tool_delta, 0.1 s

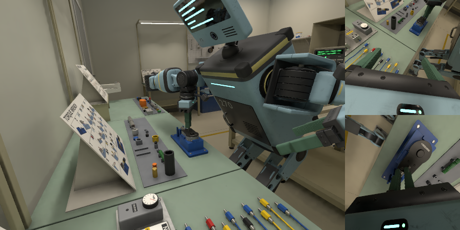R 57 277 762, -1 100 1, -38 0 -93, 11. L 253 173 352, -57 58 59, 72 0 69, 110. Base. Camera 368, -2 28 96, 100 6 0

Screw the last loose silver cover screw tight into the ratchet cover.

R500500502500500501500 L500500500
